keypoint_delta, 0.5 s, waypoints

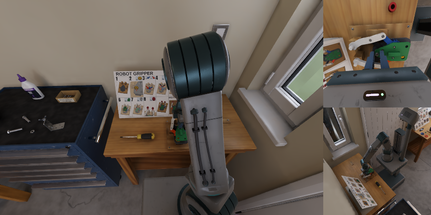R 104 602 433, 0 100 -1, 9 -1 -100, 14. Base. Camera 683, 0 73 68, 100 0 0

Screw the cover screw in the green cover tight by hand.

R500499500469500476529501525 B500500500
